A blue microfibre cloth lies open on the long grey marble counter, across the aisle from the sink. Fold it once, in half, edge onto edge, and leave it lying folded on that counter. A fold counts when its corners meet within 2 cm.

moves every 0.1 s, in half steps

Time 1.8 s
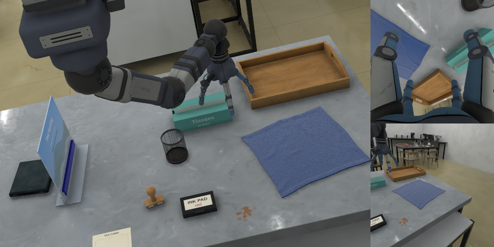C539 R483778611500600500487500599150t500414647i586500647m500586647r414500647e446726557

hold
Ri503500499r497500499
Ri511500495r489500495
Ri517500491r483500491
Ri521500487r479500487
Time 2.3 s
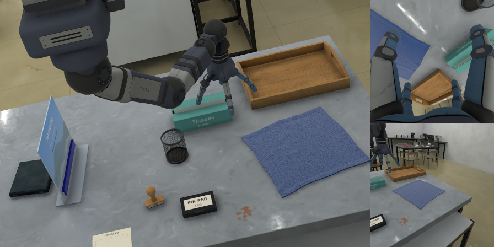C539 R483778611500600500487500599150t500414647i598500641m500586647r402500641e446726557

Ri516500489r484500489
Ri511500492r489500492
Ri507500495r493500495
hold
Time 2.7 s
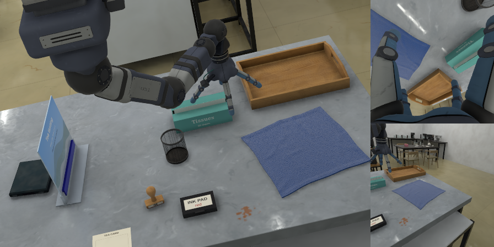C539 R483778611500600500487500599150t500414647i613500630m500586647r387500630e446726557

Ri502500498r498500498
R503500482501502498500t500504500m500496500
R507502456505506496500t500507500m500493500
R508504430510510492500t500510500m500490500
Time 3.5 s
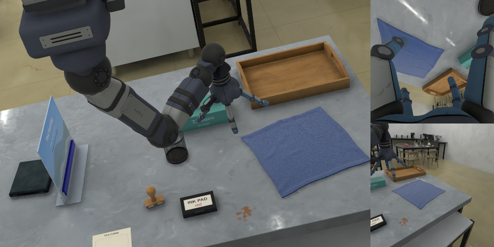C539 R487778585511599512499488599120t500431647i610500633m500567647r390500633e438742535

R512504399507514490500t500505500m500489500r495500496
R512504399504514491500t500506500m500489500
R514504400500514493500t500507500m500489500
R514504400499514494500t500508500m500489500
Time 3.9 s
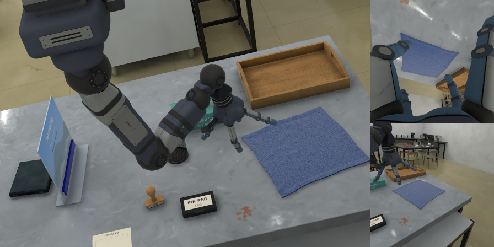C539 R490779563518597514509484598099t500439647i610500633m500554647r387500630e430748520

R514504400498514496500t500508500m500489500
R514504400495514497500t500508500m500488500
R514502403495514497500t500508500m500488500
R513504402494514498500t500507500m500488500
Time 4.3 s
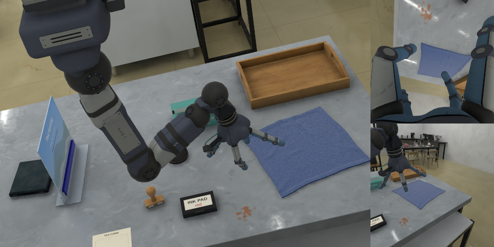C539 R493780541522597510518485597075t500449647i610500633m500540647r386500630e425750512

R514504400494514498500t500508500m500488500
R516502401494516498500t500510500m500489500
R514504400494516498500t500511499i505500496m500494499
R516504401493514500500t500511499m500496499
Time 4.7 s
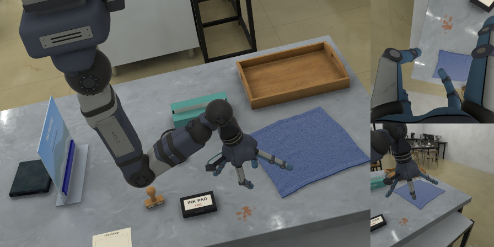C539 R496780519524597505529488595052t500461647i611500632m500529647r386500630e422750508

R514504403493514500500t500511500
R516502411493514500500t500505500
R512502420493512503500t500507497i500500499m500485495r501500500
R512502430495510504500t500501500i501500499m500499500r499500499
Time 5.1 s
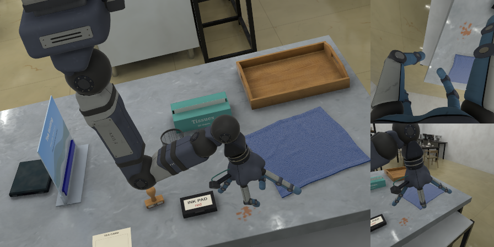C539 R498781500523597499538492592035t500470645i612500631m500522644r388500632e424750506

R509502438496508502500t500503501
R507500459497506500500t500508498i501500499m500492497r498500498
R503500482t500499500i503500497m500503501r497500497
Rt500499500m500503501
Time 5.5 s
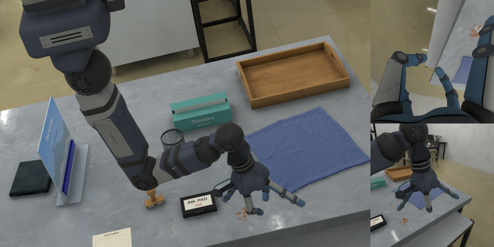C539 R500781492522597497541493591033t500473645i611500632m500522645r389500632e426750504

Rt500498502m500507503
Ri503500497m500504501r497500497
B502503500
B506512500
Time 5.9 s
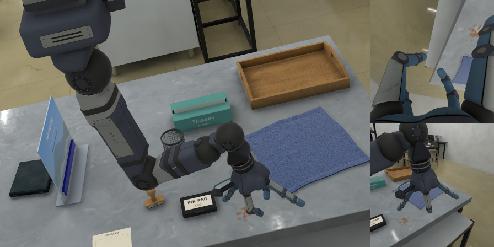C539 R500781493522597497541494591038t500473647i611500633m500527646r389500632e427750505

Ri503500498r497500498 B512525499
B518537499
Ri504500496r496500496 B523545499
Rr498500498 B527551499
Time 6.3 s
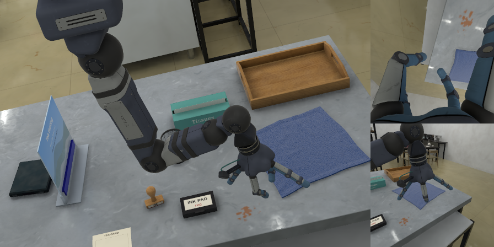C539 R506781511522597497541494591039t500473647i613500630m500528646r386500630e432750520

R502500501 B528554499
B527554499
B525550499
B523544499
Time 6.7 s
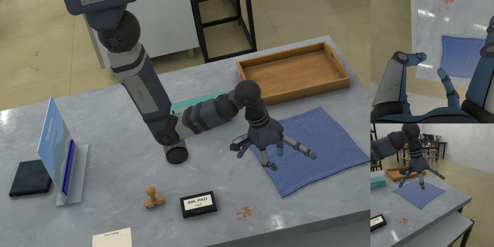C539 R515781535522597497541494591039t500473647i615500629m500528646r386500629e441750544

B518535499
B512524499
B505512500
hold
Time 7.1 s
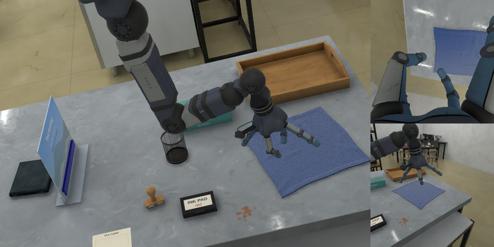C539 R518781545522597497542494591039t500473647i615500629m500528646r386500629e445750557

hold
hold
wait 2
R500502500
R500508500e500508500
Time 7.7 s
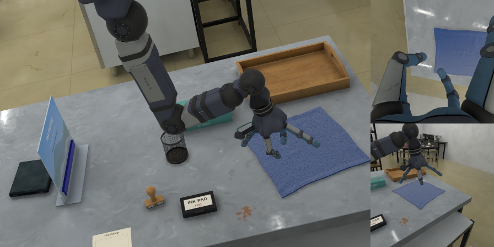C539 R518781544522597497542494591039t500473647i615500629m500528646r386500629e445750556

R500522500e500522500
R500536500e500536500
R500546500e497542500
R500552500e494542501
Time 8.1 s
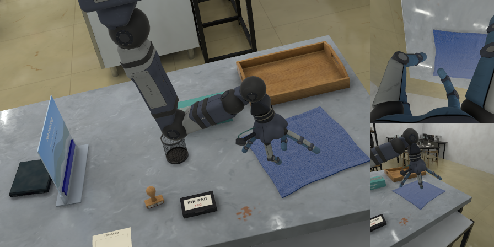C539 R518789544522597497542494591039t500473647i615500629m500528646r386500629e445756556

R500546500e497540500
R500540500e500540500
R500538500e500540500
R500538500e500540500
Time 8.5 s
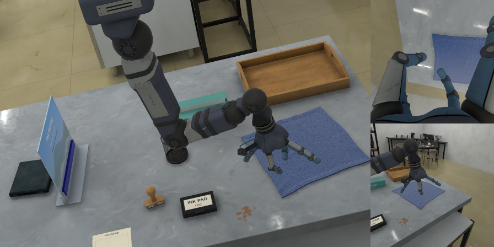C539 R518799544522597497542494591039t500473647i615500629m500528646r386500629e444765556

R500538500e500540500
R500538500e500540500
R500538500e500540500
R500538500e500540500
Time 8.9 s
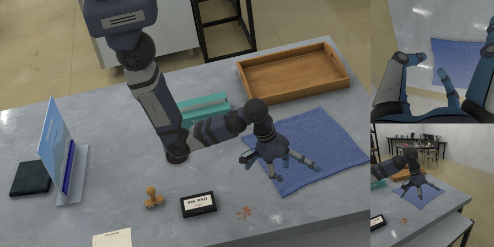C539 R518806544522597497542494591039t500473647i615500629m500528646r386500629e444774556

R500532500e503540500
R500520500e506532499
hold
hold
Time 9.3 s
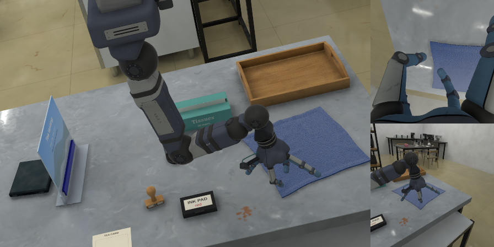C539 R518812544522597497542494591039t500473647i615500629m500528646r386500629e445781556

R500500500
hold
hold
R500520503500500503500
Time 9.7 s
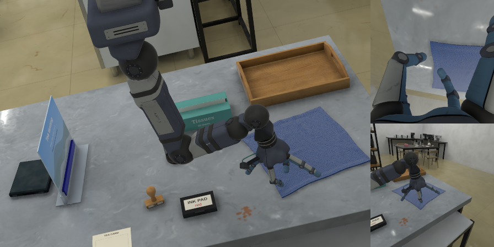C539 R518812544522597497542494591039t500473647i615500629m500528646r386500629e445780556

R500540503501500508500
R500548503503500517500
R503548502502500521500
R504544501503500520500
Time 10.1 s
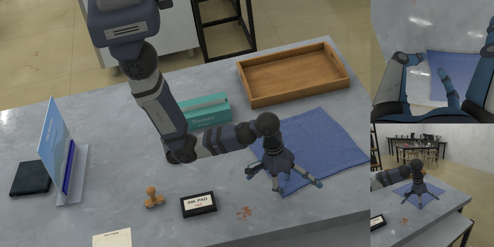C539 R518823545509600498542498591039t500473647i615500629m500528646r386500629e448780556

R502538501503500517500
R502528501502500514500
R502520501503500510500
R500510500
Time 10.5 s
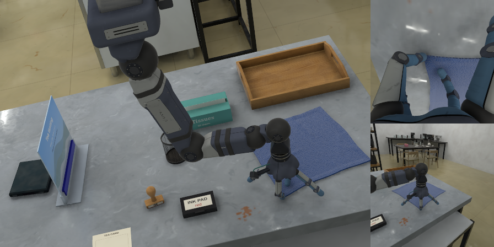C539 R519828545500600501542499591037t500473647i615500629m501527646r386500629e453778555

R498506499499500502500
Rt500499500m499501501
hold
R497506500t500501500
Rt500504500m499497501
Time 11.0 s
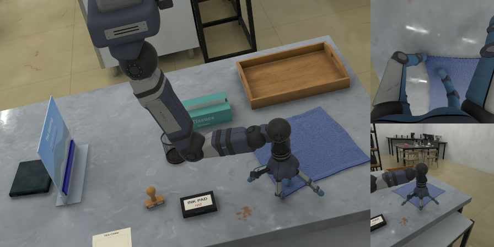C539 R519828545500600500542500591037t500473646i615500629m501527646r386500629e454778555

R499506502
R499504504t500504500m499497501
R499504504t500504500m499497501
R499504504t500504500m500497501
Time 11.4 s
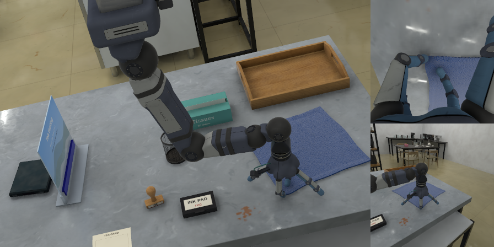C539 R519828546500600500542500591028t500478646i615500629m500522646r386500629e454778555

R500504503t500504501m500497501
R500504503t500504501m500497501
R499504504t500504500m500497501
R499506504t500505500m499497501
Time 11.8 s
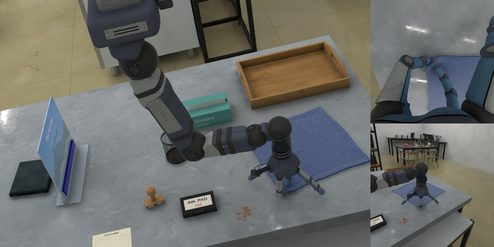C539 R519827547500600500542500591018t500484647i615500629m501518646r386500629e454778556

R499504504t500505500m499496501
R499504504t500505500
R500504503t500505500m500496501
R500504503t500505500m500496501
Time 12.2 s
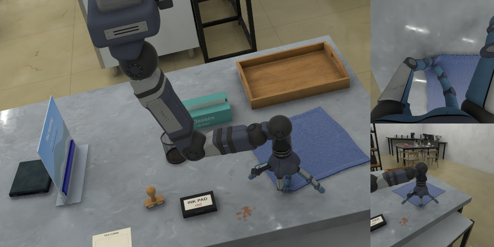C539 R520827548500600500542500591007t500490647i615500629m500513646r386500629e454778556

R500504503t500505500m500496501
Rt500505500m499495500
Rt500506499m499500500
Rt500509495i499500501m499489494r501500501
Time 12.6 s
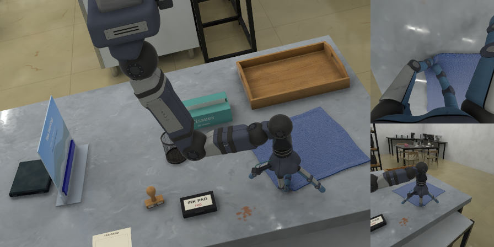C539 R520827548500600500542500591002t500493648i615500629m501511647r386500629e455778556

R497506500t500521486i496500504m499471481r505500504
Rt500531475i494500505m499458465r506500505
Rt500533472i494500505m499456460r506500505
R500498500500500497500t500533473i494500505m499457461r506500505
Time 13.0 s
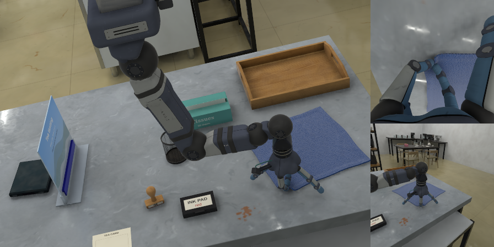C539 R520827548500600500542500591000t500494647i610500633m501509646r391500634e455778556

R496484502500500490500i494500505r506500505
R492470504498498479500i493500505r507500505
R493458507496496471500i493500505r507500504
R492448511496496468500t500532473r504500503
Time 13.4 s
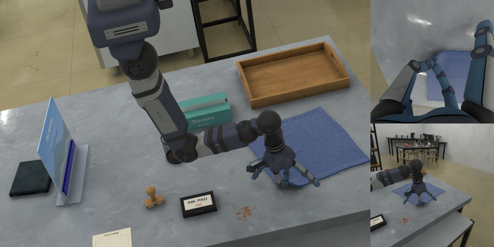C539 R519821549514599499541495591000t500494647i602500639m501509646r399500640e447780557

R486438517496490471500i495500503r505500503
R481432523496482475500i497500502r505500503
R475434532493476478500r501500501
R470438540493470483500i498500501r501500500
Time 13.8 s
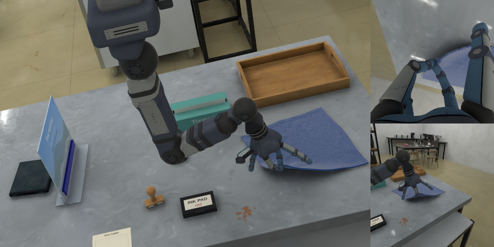C539 R516807554534594498528492596000t500494647i599500641m501509646r403500642e437781558

R468448546493466485500i499500500
R473460549494466488500r500500499
R472472554494466491500i498500501r503500501
R474480558495466494500i496500502r505500502
